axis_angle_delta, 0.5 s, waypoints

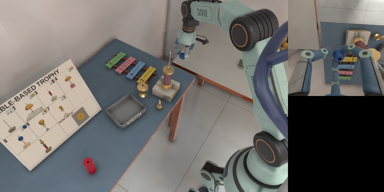R 474 -290 195, 0 0 -100, 43 90 0, 30, tips 0 -19 145, 23 11 146, -22 10 146. Base. Camera 131 526 976, 36 -49 -79, -81 -59 0

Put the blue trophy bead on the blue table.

position: 0.1 -1.9 -12.6; rotation: -0.08 -0.04 1.00 5.4; gripper: 1.5; thumb: 0.0 0.0 0.0; index: -0.7 -0.1 -0.2; middle: 0.6 0.0 -0.2
